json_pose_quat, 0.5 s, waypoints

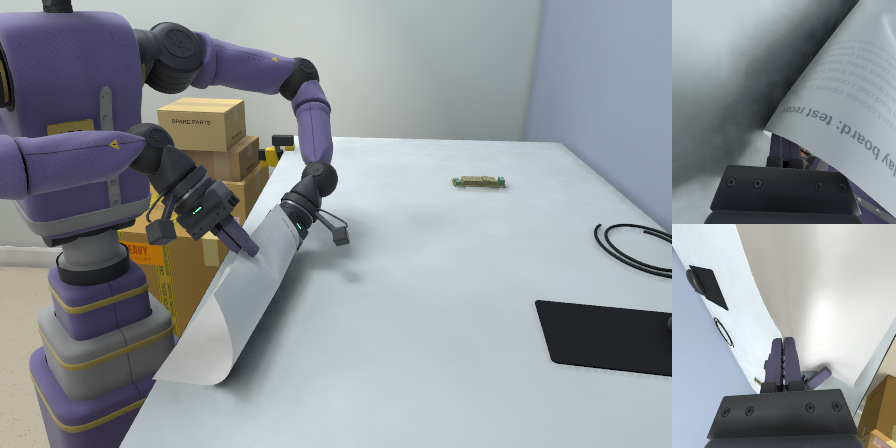R 378 92 856, 48 45 -75, -54 -52 -66, 2. L 277 181 765, 14 -79 -60, 11 -59 80, 0. Camera 943 -249 1176, -69 61 -40, 66 75 1
{"right": {"position": [0.378, 0.092, 0.856], "rotation": [0.324, -0.860, 0.368, -0.142], "gripper": 0.002}, "left": {"position": [0.277, 0.181, 0.765], "rotation": [0.446, 0.891, 0.079, 0.038], "gripper": 0.000}}

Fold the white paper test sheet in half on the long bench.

{"right": {"position": [0.351, 0.067, 0.827], "rotation": [0.462, -0.794, 0.342, -0.199], "gripper": 0.000}, "left": {"position": [0.277, 0.181, 0.764], "rotation": [0.444, 0.892, 0.079, 0.038]}}
